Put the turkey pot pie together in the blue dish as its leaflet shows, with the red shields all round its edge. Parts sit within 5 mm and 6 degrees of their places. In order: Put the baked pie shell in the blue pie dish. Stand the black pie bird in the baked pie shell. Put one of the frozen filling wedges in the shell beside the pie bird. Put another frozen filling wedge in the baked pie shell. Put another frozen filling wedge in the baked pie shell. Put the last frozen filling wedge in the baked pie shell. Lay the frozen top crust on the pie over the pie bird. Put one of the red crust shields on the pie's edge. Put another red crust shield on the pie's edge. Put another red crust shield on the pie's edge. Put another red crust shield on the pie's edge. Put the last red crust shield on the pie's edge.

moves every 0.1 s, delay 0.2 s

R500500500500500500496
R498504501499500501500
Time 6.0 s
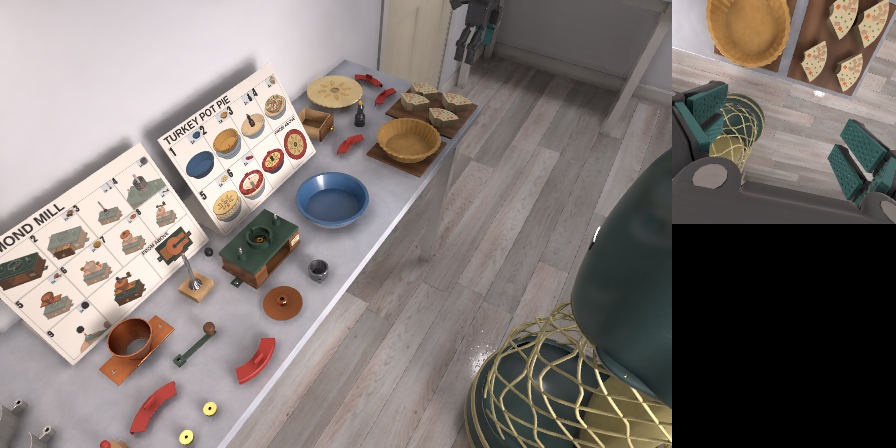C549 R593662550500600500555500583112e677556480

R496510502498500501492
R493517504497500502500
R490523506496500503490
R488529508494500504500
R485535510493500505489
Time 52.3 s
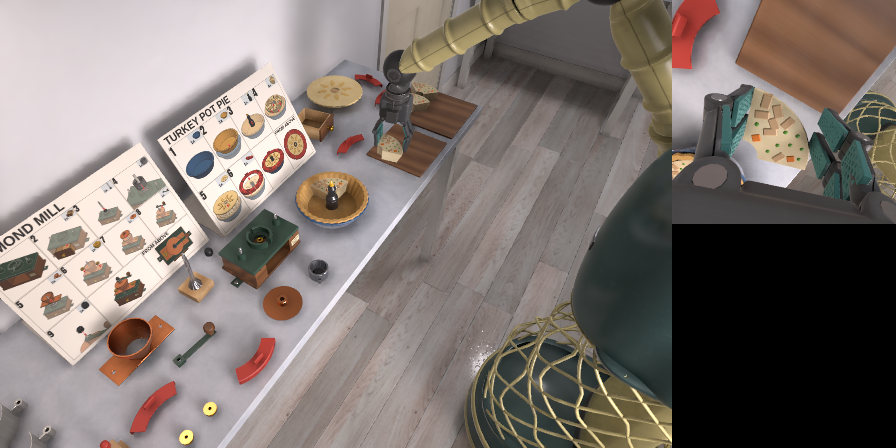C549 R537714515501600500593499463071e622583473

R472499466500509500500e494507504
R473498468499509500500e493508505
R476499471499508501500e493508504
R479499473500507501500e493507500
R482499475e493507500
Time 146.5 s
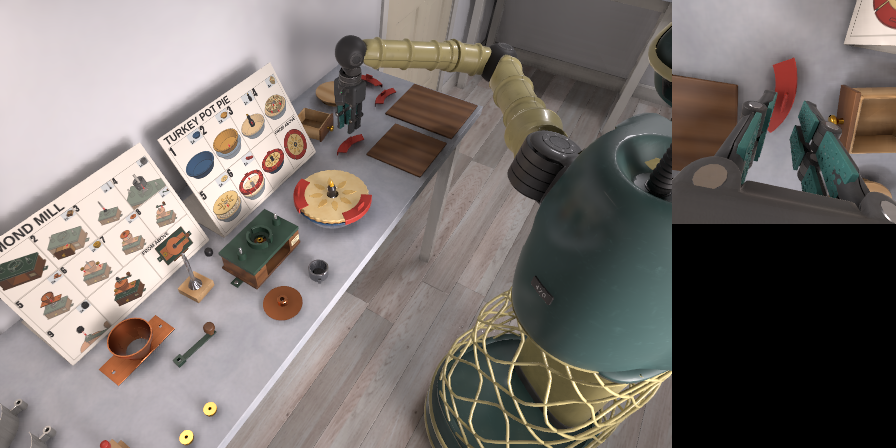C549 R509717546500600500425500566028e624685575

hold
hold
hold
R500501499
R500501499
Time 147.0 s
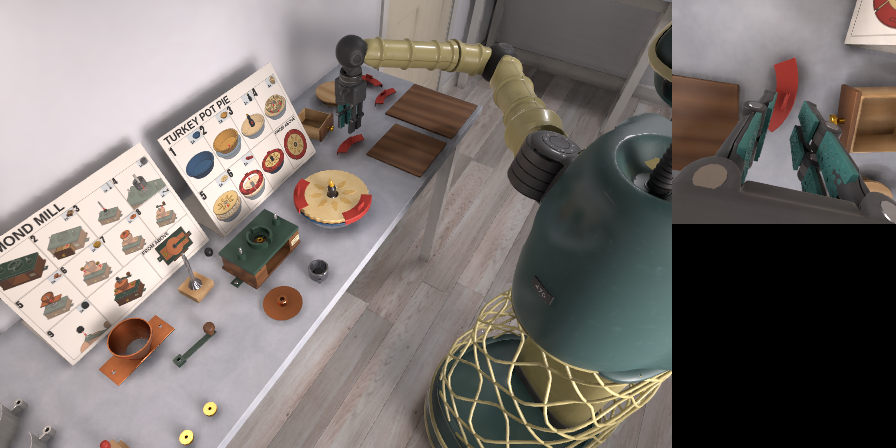C549 R510717545500600500425500566028e624685575

hold
hold
R500507500500500500503
R500513500500500500496
R500517501
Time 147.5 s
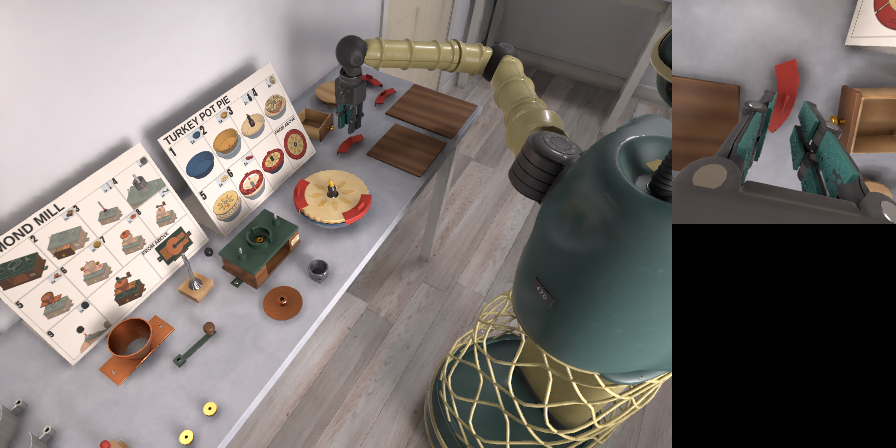C549 R510717545500600500425500566028e624685575

R499518501500500500497
R499518501
R500518500
R500515500
R500511499
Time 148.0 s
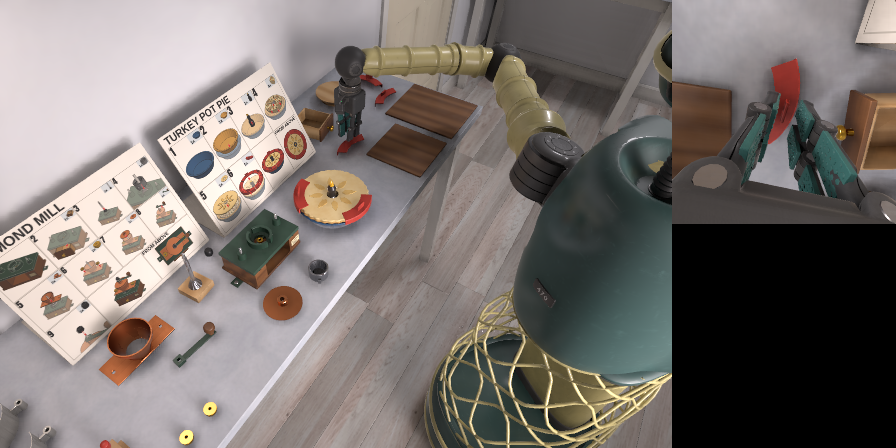C549 R509727545500600500425500566021e625685575

R500505499
R500500499501501500503
hold
R501499498500500500479
hold
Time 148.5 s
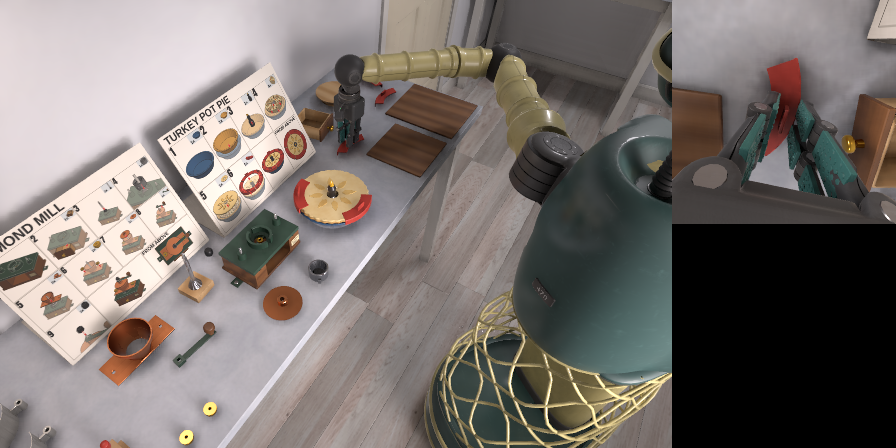C549 R509731546500600500425500567025e625685575

hold
hold
hold
hold
hold
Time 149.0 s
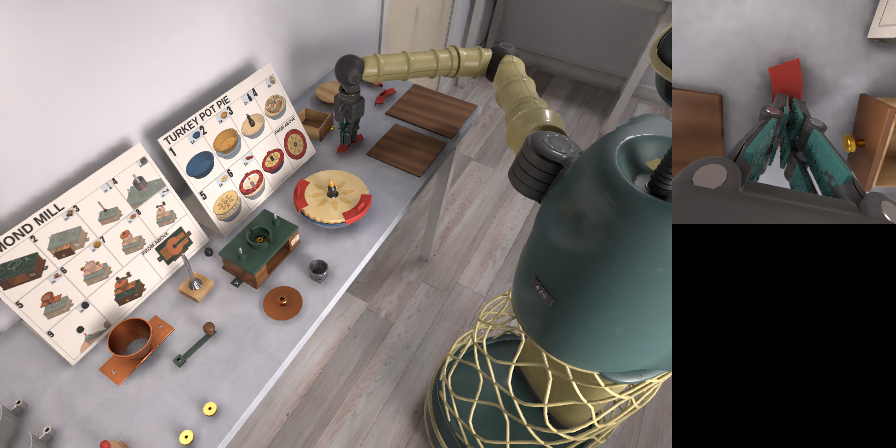C549 R509731545500600500425500567004e625685575

R500493498
R500487498
R500481498
R499478498
R499475497
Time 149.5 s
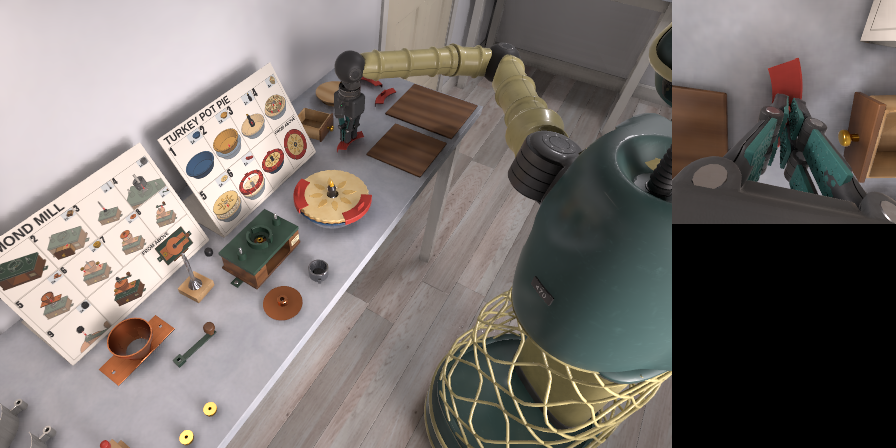C549 R509726545500600500425500567004e625684575

R498476496
R497479493
R496483489500502500500
R494487484500506500500
R492490478500510500500
